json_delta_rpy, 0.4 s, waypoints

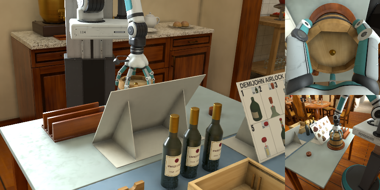R 422 168 144, 0 0 -100, -76 65 0, 158, tips 0 -87 147, 82 -27 146, 51 70 146, -51 71 146, -83 -27 146. Base. Camera 1796 -152 624, -91 23 -35, 23 97 4

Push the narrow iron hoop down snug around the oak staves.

{"arm": {"position": {"x": 0.0, "y": -0.5, "z": 5.8}, "rotation": {"roll": 0.0, "pitch": 0.1, "yaw": 0.1}, "thumb": {"thumb_x": 0.0, "thumb_y": -1.7, "thumb_z": 0.5}, "index": {"index_x": 1.3, "index_y": -0.3, "index_z": 0.4}, "middle": {"middle_x": 0.4, "middle_y": 1.2, "middle_z": 0.4}, "ring": {"ring_x": -1.0, "ring_y": 1.5, "ring_z": 0.3}, "little": {"little_x": -1.6, "little_y": -0.6, "little_z": 0.6}}}
